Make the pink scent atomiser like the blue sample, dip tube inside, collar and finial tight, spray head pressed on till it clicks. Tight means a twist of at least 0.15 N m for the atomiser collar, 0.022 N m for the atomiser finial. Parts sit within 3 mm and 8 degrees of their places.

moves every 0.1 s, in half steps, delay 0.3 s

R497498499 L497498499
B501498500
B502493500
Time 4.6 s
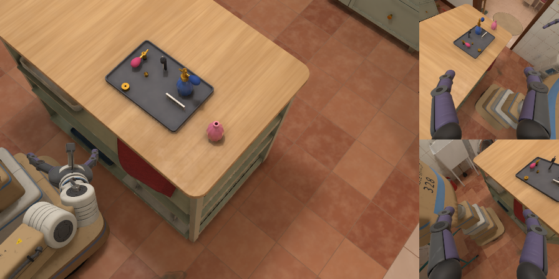C566 R430746348463562569592532521126t500426646i500574647e410699256 L370735453575562475491472404126t500575646i500426647e272715489

B504487499
B506479499
B508473499
B510467499
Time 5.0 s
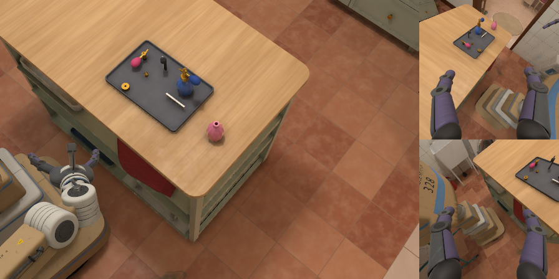C566 R431746347463562569592532521126t500426646i500574647e412699255 L371735453575562475491472404126t500575646i500426647e273715488

B512460498
B513455498
B515449498
B516446498
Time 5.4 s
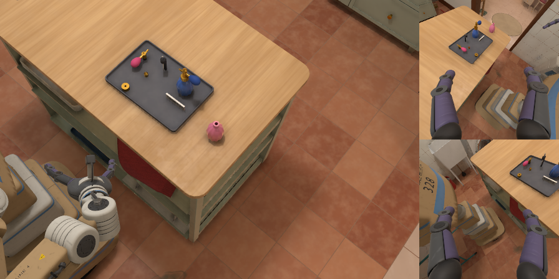C566 R443746340463562569592532521126t500426646i500574647e422699249 L383735445574562475491472404126t500575646i500426647e284715482

B517442498
B518437498
B519434497
B520433497
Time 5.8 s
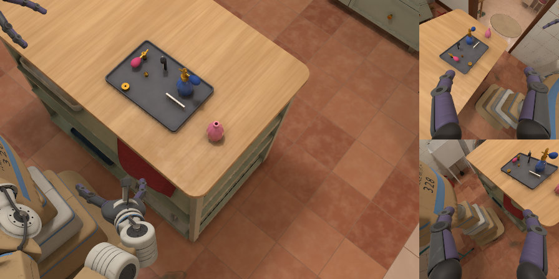C566 R460746329463562569593532520126t500426646i500574647e440699237 L401735435574562474490472404126t500575646i500426647e304715471

B521431497
B521430497
B520431498
B520431498
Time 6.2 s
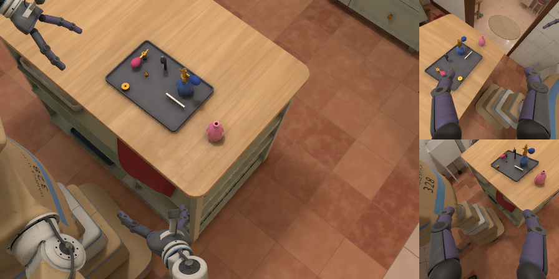C566 R489746311464562570593532519126t500426646i500574647e464699221 L430735417574562474489472405126t500575646i500426647e330715457

B519434497
B519434497
B518439498
B517442498
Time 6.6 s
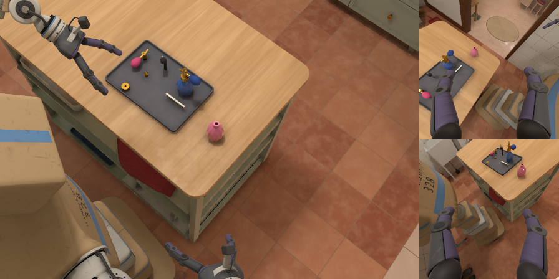C566 R515746293464562570593532519126t500426646i500574647e490699204 L458735400574562473488472405126t500575646i500426647e358715441

B516447498
B515450498
B513455498
B511462498
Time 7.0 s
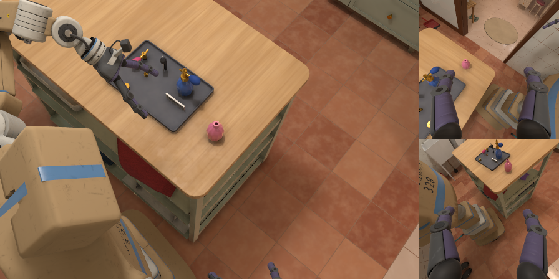C566 R536747280465562570593532518126t500426646i500574647e513699188 L479735387574562473488472405126t500575646i500426647e383715426

B509469499
B507475499
B506481499
B504488500
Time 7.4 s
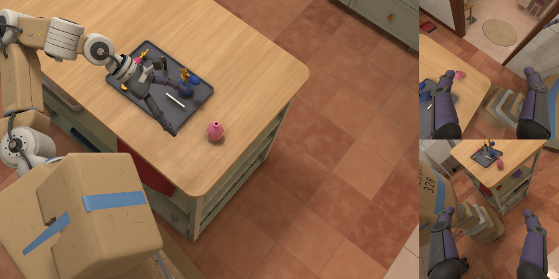C566 R554747268465562571593532518126t500426646i500574647e530699177 L497735375573562472487472405126t500575646i500426647e401715415

hold
hold
hold
hold
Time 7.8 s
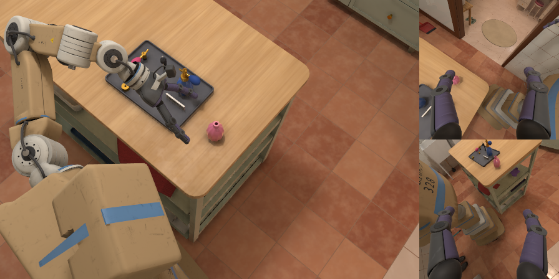C566 R561746263465562571593532518126t500426646i500574647e537699172 L505735370573562472487472405126t500575646i500426647e408715410

hold
hold
hold
hold
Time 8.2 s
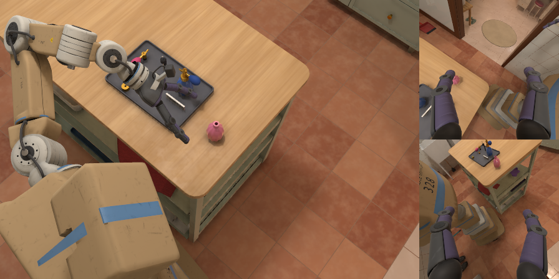C566 R561746263465562571593532517126t500426646i500574647e538699172 L504735371573562472487472405126t500575646i500426647e409715410

R501502511500514516500t500504500i500496500 L495502507500496500500t500496500i500505500
R508506526498530533500t500512500i500488500 L491506517497494499500t500488500i500512500
R513512539495544553500t500512500 L488510527497490499500t500488500i500512500
R514516545495552565500t500510499i500490499 L486514536497484499500t500490500i500511500
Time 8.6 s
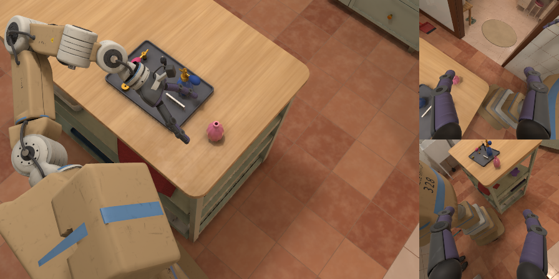C566 R561746263465561571593533516126t500426646i500574647e538699172 L505735371574562472487472405126t500574646i500426647e409715410

R513518548494552570500t500507500i500491500 L485518543497480499500t500493500i500511500
R512518550494552575500t500505500i500496500 L483520547498480501500t500495500i500511500
R511520551493548577500t500503500i500499500 L482522549498480501500t500495500i500511500
R509522552494546579500t500502501i500487500 L482522549498478501500t500494500i500511500
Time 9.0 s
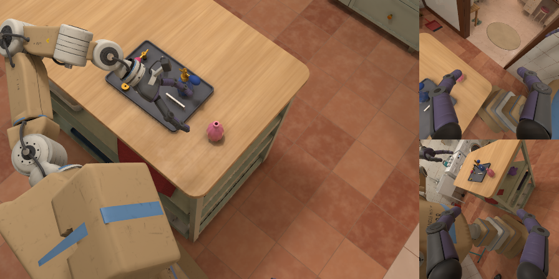C566 R564750272467550580571569486103t500440646i500560647e544707171 L503738378576561478497470405103t500560646i500441647e404718410

R509522552492542580500t500499500i500497500 L481522548498478501500t500493500i500511500
R507524553492540583500t500502500i500495500 L481522548498478501500t500492500i500511500
R504526553491538581500i500504499 L483522547501478502500t500492500i500512500
R502526552491536581500i500503500 L483522547501478502500t500492500i500512500
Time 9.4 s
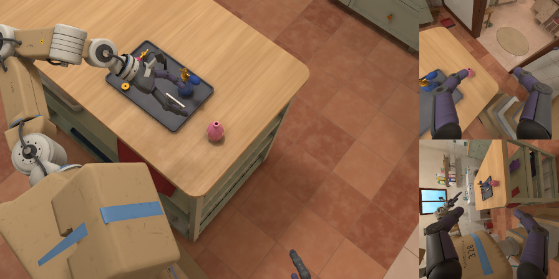C566 R567754284471536589512593466090t500444647i500551647e552716173 L499743389578561489512469406082t500553646i500454647e397721408

R500528553492534583500i500503500 L483522547501478502500t500492500i500512500
R499530556491532586500 L483524547502478503500t500492500i500513500
R497532557489530587500 L484524548502476503500t500489500i500507500
R495530556489528587500 L485524547504476503500t500488500i500506500
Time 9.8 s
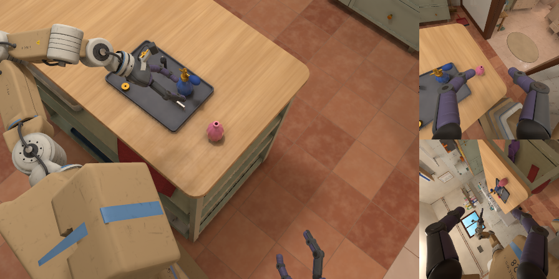C566 R568760296476527593447577465091t500446646i500553647e561725178 L496748400578562502527468409059t500543646i500468647e392724406

R491532558489526587500 L484524546505478504500t500487500i500504500
R489534559489524587500 L482524545505478504500t500494499i500502499
R487534558489524587500 L484524546505478504500t500492498i500514496
R483532560487524587500 L484526546505478504500t500495500i500501500
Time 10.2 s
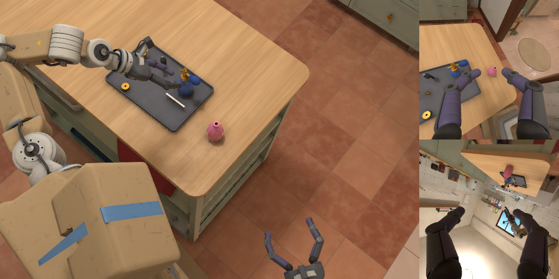C566 R568767309481520596406524477091t500446646i500554647e568737186 L493754411575564516543471415036t500530647i500478647e389725405

R481532559487522587500 L483526544505478504500t500492498i500510497
R477534561487520587500e511554560 L483528544506478506500t500499501i500494502
R475536562487520587500 L486528545507478505500i500495501
R473534561486520586500 L487528542507480505500
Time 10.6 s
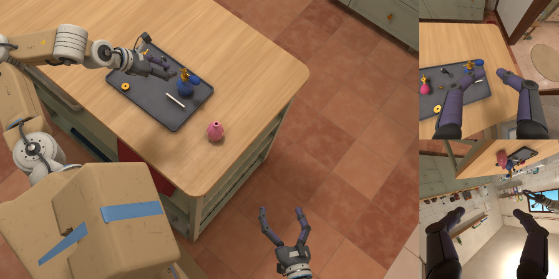C566 R566774321485518597406467492091t500446646i500554647e573750197 L490760420570565528555474421019t500522645i500486645e389726405

R467534560485520587500 L486528540507480505500
R464534562485520587500 L485528543508480507500
R462534563485520587500 L486530540508480507500
R458534565484522589500 L486532540508480507500
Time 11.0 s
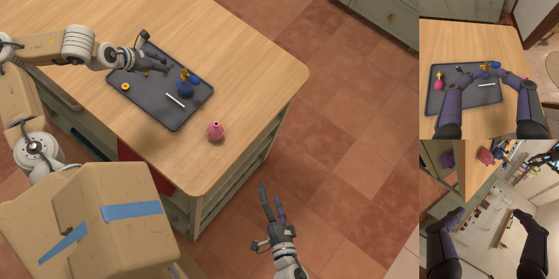C566 R561782335488519597446416509091t500446646i500554647e574762210 L487766430562567541568480429023t500520646i500481646e391728406

R457532563484522585500e477542573 L488532539508482507500
R454532565484522585500 L487534537509482508500
R450532567483522588500 L488536536511484508500e522506506
R448532566482522586500 L491538533510486506500e517508506
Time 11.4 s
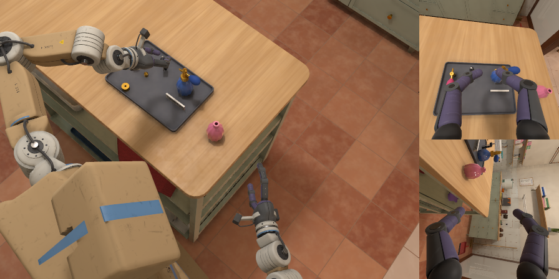C566 R551791351489523597520405525091t500446646i500554647e570774225 L483775442551567554579488440024t500521646i500480646e394730407

R443532569480524587500 L491538528507486505500
R441532570481524584500 L492538523506488506500
R444534571483524576500 L494532515505492504500
R447534569484522566500 L497528506505496502500
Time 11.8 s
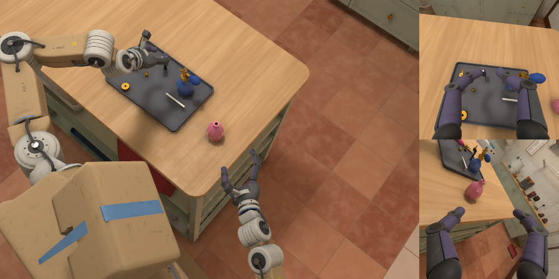C566 R540800367488528595577442527091t500446646i500554647e562783242 L480784450540565564586496450024t500521646i500480646e397732409

R463528553490514543500 L497520502503498501500
R479520537495508524500 L497514499
R494508517498504508500 L501504497
hold
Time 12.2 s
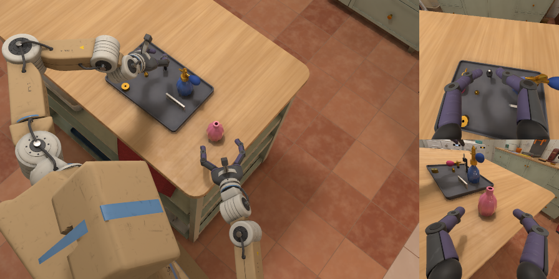C566 R528807382486533593598493517091t500446646i500554647e547790259 L479791454535564568589500454024t500521646i500480646e400735409

hold
L500496496
hold
hold
hold
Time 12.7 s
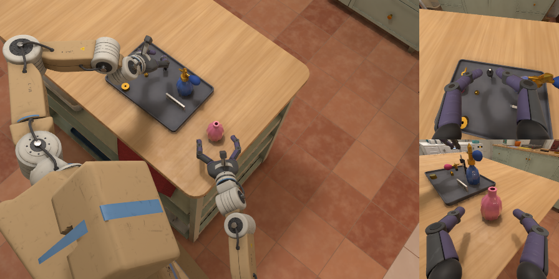C566 R526810386487534593599500514091t500446646i500554647e542790264 L479793454535564568589500454024t500521646i500480646e400736409

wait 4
R500496496 L502494495
R502494495 L501492493
hold
hold
R498500501t500502500i500499500 L502498499
R498512522t500506500i500495500e494486526 L507514508
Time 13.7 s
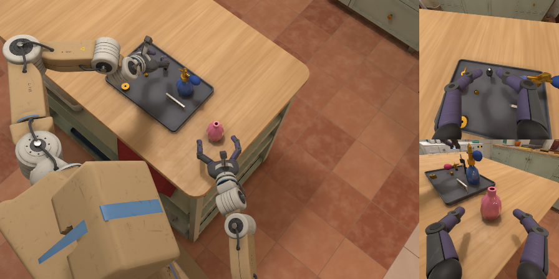C566 R527809386487534593599500514091t500446646i500554647e542790264 L479793454535564568589500454024t500521646i500480646e400736409

R501524543501502502500t500505500e486476549 L509530516
R501526550i500495500 L508536518503498501500
R499522542i500496500 L507534512
R498510522t500501500 L504518503
